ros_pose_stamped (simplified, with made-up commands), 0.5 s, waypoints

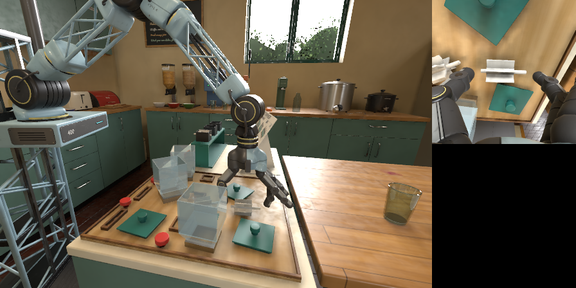R 784 -254 58, 3 -1 -100, 98 -18 3, 109, tips 0 -67 176, 30 125 157, 0 65 178, -30 124 158. Base. Camera 651 -780 394, 7 96 -28, 100 -7 1
pose: {position: {x: 0.7836, y: -0.2542, z: 0.0576}, orientation: {x: 0.767, y: 0.642, z: 0.008, w: 0.011}}
gripper: {position: 0.1092}
thumb: {thumb_x: 0.0000, thumb_y: -0.0674, thumb_z: 0.1762}
index: {index_x: 0.0303, index_y: 0.1248, index_z: 0.1567}
middle: {middle_x: 0.0000, middle_y: 0.0651, middle_z: 0.1780}
ring: {ring_x: -0.0303, ring_y: 0.1236, ring_z: 0.1580}
base: {forward: 0.0000, left: 0.0000, turn_left: 0.000}

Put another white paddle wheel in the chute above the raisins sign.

pose: {position: {x: 0.7837, y: -0.2545, z: 0.0409}, orientation: {x: 0.767, y: 0.642, z: 0.009, w: 0.012}}
gripper: {position: 0.1093}
thumb: {thumb_x: 0.0000, thumb_y: -0.0675, thumb_z: 0.1761}
index: {index_x: 0.0303, index_y: 0.1254, index_z: 0.1568}
middle: {middle_x: 0.0000, middle_y: 0.0652, middle_z: 0.1779}
ring: {ring_x: -0.0303, ring_y: 0.1258, ring_z: 0.1565}
